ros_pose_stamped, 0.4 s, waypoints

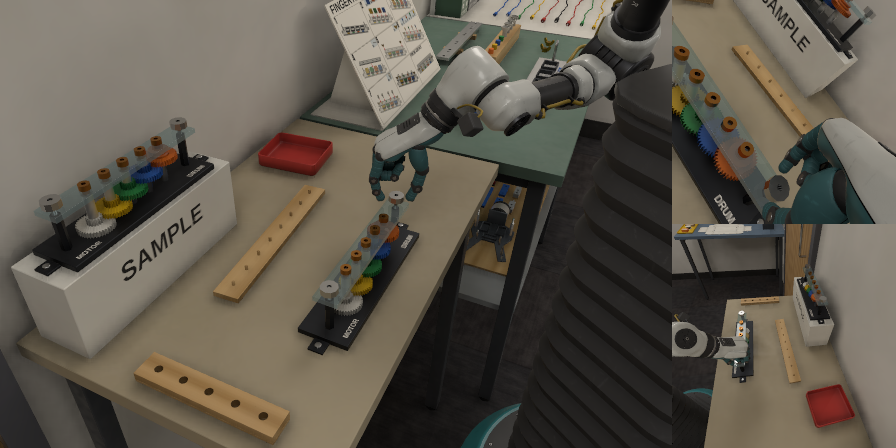R 307 -347 93, 0 0 -100, 87 -49 0, 19, tips 15 23 124, 15 71 125, 6 43 74, -10 41 66, -21 39 60. Base. Camera 765 300 608, -38 -71 -59, -88 47 0
pose: {position: {x: 0.3071, y: -0.3470, z: 0.0930}, orientation: {x: 0.864, y: 0.503, z: 0.001, w: 0.000}}
gripper: {position: 0.0193}
thumb: {thumb_x: 0.0149, thumb_y: 0.0229, thumb_z: 0.1241}
index: {index_x: 0.0154, index_y: 0.0710, index_z: 0.1254}
middle: {middle_x: 0.0063, middle_y: 0.0434, middle_z: 0.0740}
ring: {ring_x: -0.0101, ring_y: 0.0405, ring_z: 0.0661}
little: {little_x: -0.0214, little_y: 0.0390, little_z: 0.0595}
base: {forward: 0.0000, left: 0.0000, turn_left: 0.000}

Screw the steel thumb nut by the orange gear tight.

pose: {position: {x: 0.3069, y: -0.3473, z: 0.0935}, orientation: {x: 0.863, y: 0.504, z: -0.002, w: 0.001}}
gripper: {position: 0.0131}
thumb: {thumb_x: 0.0149, thumb_y: 0.0269, thumb_z: 0.1241}
index: {index_x: 0.0154, index_y: 0.0660, index_z: 0.1254}
middle: {middle_x: 0.0060, middle_y: 0.0434, middle_z: 0.0740}
ring: {ring_x: -0.0101, ring_y: 0.0405, ring_z: 0.0658}
little: {little_x: -0.0212, little_y: 0.0389, little_z: 0.0595}
